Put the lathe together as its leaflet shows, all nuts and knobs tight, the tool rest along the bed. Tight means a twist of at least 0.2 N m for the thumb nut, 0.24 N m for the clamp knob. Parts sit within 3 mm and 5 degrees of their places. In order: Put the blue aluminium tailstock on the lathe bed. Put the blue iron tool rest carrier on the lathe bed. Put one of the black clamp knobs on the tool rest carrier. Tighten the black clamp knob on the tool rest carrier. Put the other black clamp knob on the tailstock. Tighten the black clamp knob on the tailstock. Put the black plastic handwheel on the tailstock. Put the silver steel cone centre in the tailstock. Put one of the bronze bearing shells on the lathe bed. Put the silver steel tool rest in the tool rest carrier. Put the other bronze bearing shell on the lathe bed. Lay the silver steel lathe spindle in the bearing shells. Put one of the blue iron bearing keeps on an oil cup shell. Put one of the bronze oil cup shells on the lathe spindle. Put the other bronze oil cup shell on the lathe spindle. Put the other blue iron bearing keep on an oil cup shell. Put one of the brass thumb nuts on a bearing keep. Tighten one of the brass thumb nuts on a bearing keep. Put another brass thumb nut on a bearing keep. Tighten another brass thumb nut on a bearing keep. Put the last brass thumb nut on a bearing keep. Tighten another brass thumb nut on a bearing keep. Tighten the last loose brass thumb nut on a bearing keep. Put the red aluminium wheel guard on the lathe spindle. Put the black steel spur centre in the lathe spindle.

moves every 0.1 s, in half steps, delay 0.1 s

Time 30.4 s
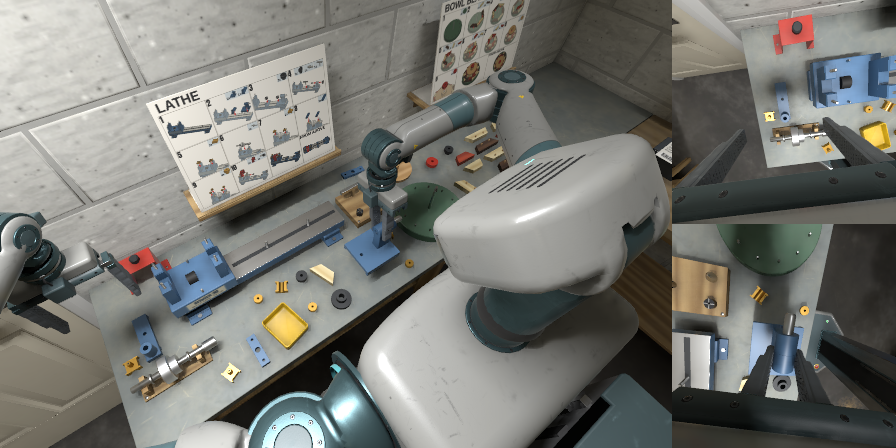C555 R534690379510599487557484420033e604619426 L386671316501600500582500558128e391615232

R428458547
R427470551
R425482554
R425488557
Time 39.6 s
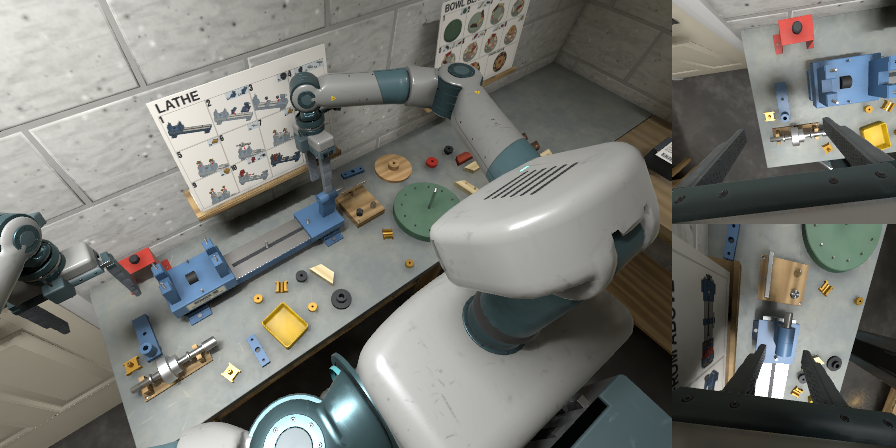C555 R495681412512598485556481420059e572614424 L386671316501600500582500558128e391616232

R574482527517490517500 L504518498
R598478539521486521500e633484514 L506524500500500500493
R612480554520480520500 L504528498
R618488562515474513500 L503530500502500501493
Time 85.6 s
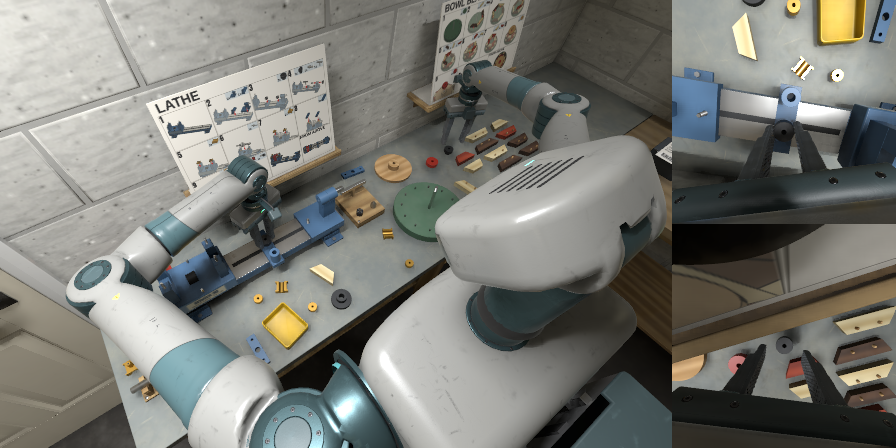C555 R612715497499600499599501517059e636627417 L455707381500600500435500424032e409636310

hold
hold
hold
hold
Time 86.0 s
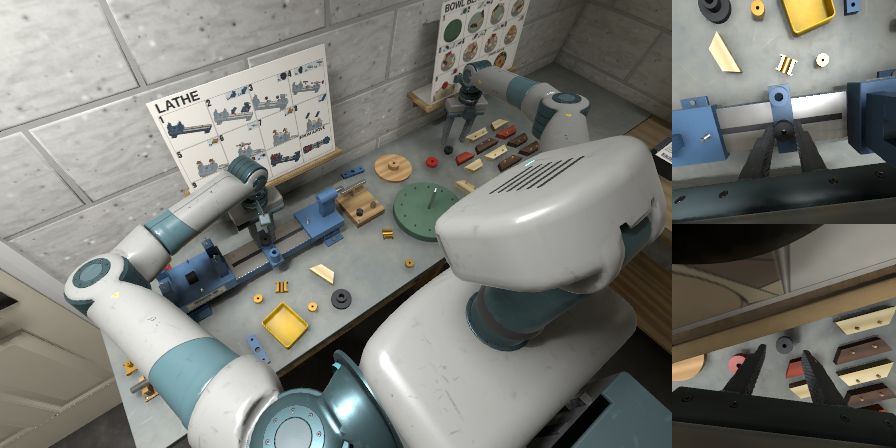C555 R612715497499600499599501517059e636627417 L455707381500600500418500442032e409636310

L500498497500500500518e508528499
hold
hold
hold
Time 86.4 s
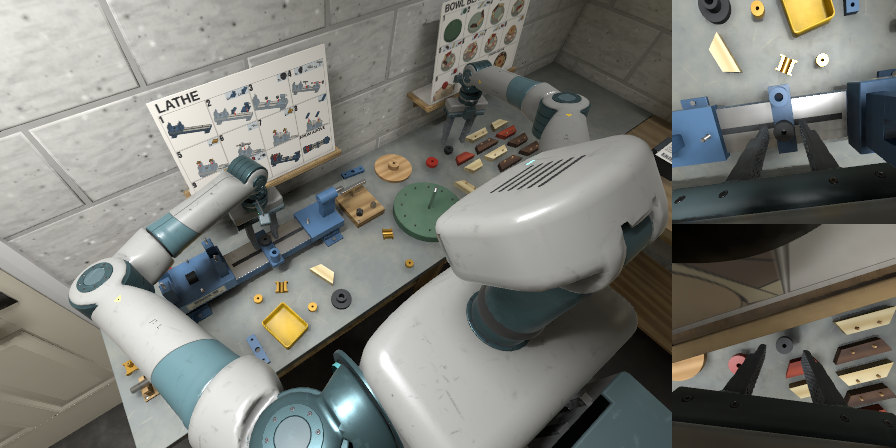C555 R612715497499600499599501517059e636627417 L455707381500600500418500442050e410638309

hold
hold
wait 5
L500498497500500500495
hold
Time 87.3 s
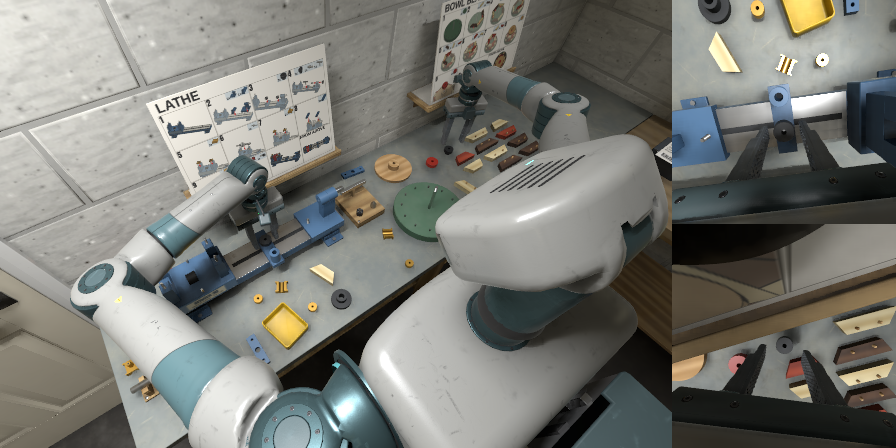C555 R612715497499600499599501517059e636627417 L455707381500600500418499442050e410639309

L500498497500500500495
hold
L500498497501500498495
hold
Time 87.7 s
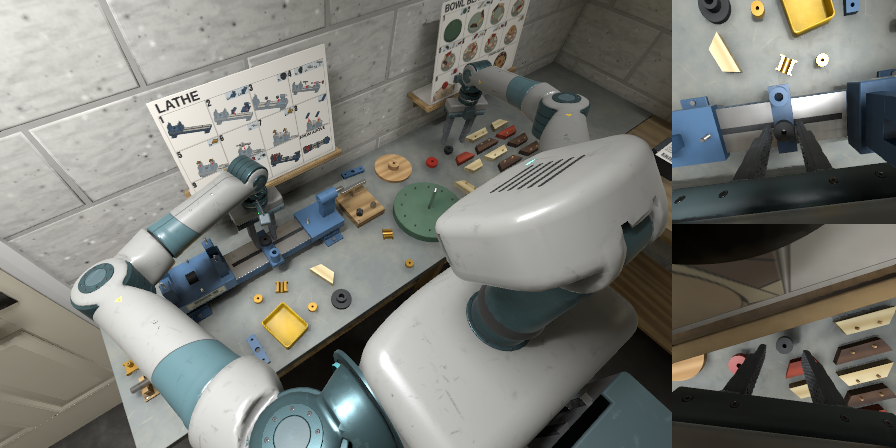C555 R612715497499600499599501517059e636627417 L455707381500600500418499442040e410639309

L500500497500500500495
hold
L500500497500500500495
hold
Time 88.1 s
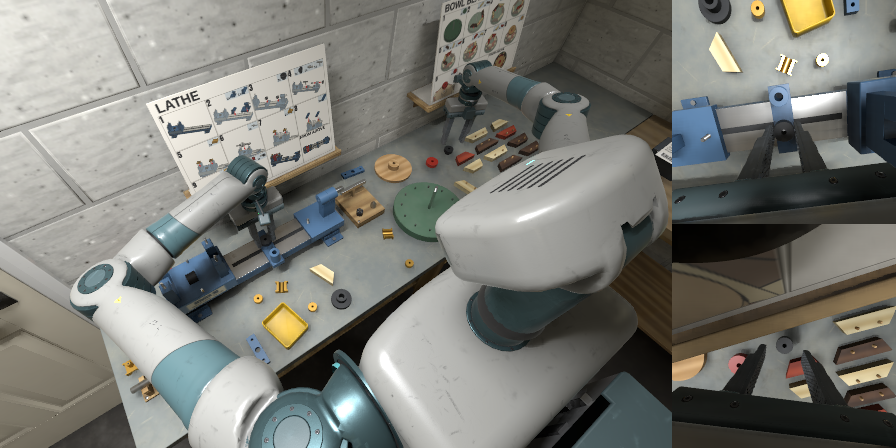C555 R612715497499600499599501517059e636627417 L455707381500600500418500442033e410639309

hold
hold
L500498497
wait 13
L500498497500504500500
L500498497500516500500
L500498497500528500500
L500498497500538500500
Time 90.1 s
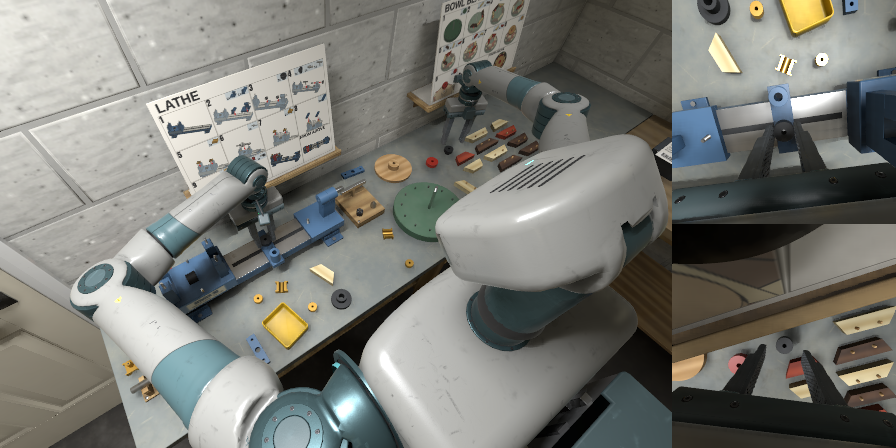C555 R612715497499600499599501517059e636627417 L455707381500600500417500444032e410639309

L500498497500540500500
L500498497500542500500
L500498497500540500500
L500498497500540500500
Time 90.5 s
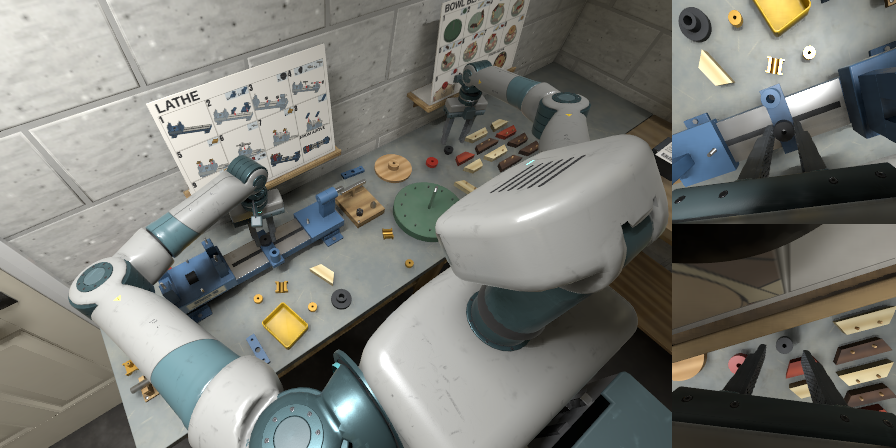C555 R612715497499600499599501517059e636627417 L455707381500600500407500463032e410638309

L500498497500540500500
L500498497500542500500
L500498497500542500500
L498498496500540500500
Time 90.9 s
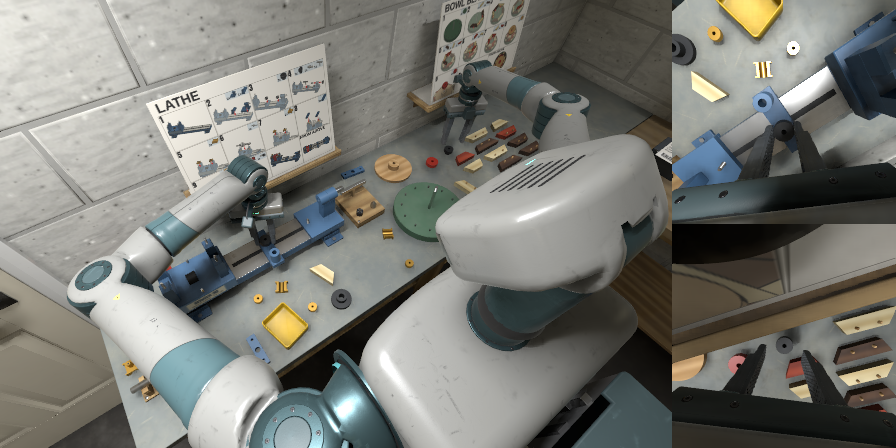C555 R612715497499600499599501517059e636627417 L455707381500600500401500486032e410637310

L498498496500536500500
hold
hold
hold
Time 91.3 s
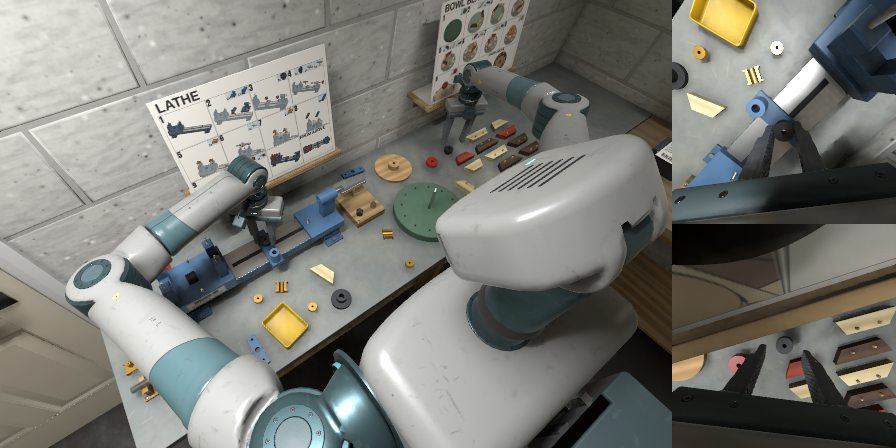C555 R612715497499600499599501517059e636627417 L455707381500600500400500507032e409636310

hold
L500498497500500500518
hold
hold
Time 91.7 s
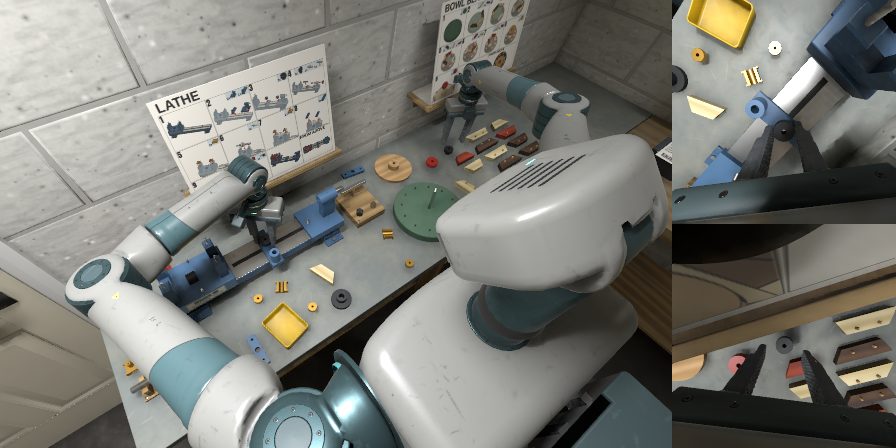C555 R612715497499600499599501517059e636627417 L455707381500600500400500508049e409636310

hold
hold
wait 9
L500498497500490500500
L498498496500466500500
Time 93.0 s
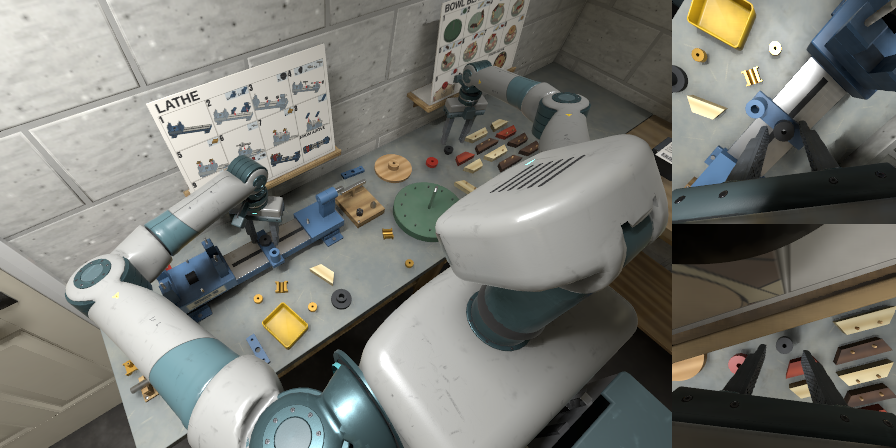C555 R612715497499600499599501517059e636627417 L455707381500600500400500508050e409636310

L498498496500442500500
L498498496500426500500
L500498497502422501500
L503498497502420501500
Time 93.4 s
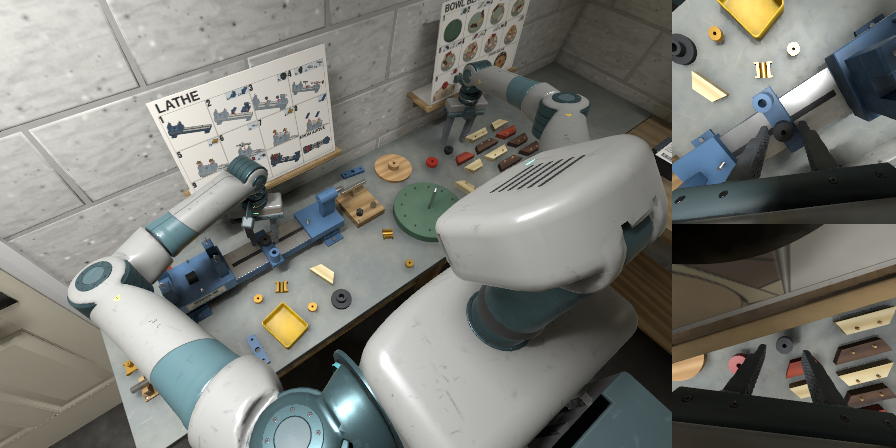C555 R612715497499600499599501517059e636627417 L455707381500600500403500476050e410637309

L503500497500420500500
L501500496500418500500
L498498499501418498500
L498498499502418501500
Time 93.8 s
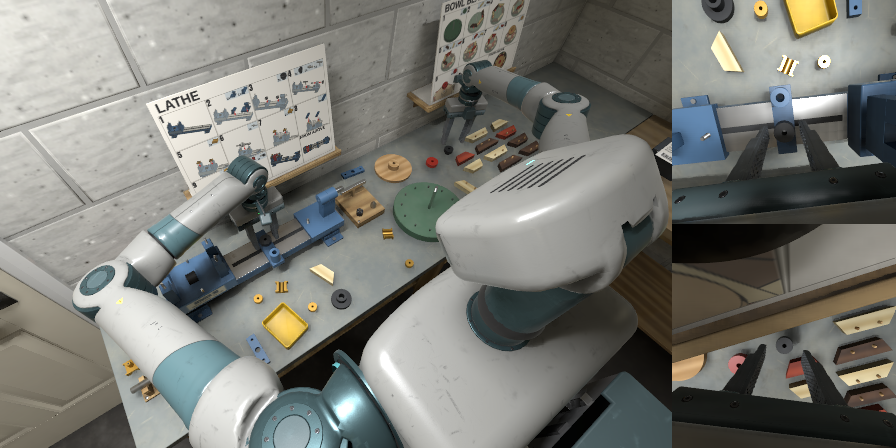C555 R612715497499600499599501517059e636627417 L456707381500600500424500435050e410640309

L500498497502420501500
L501498496500420500500
L501498496500420500500
L500498497500418500500
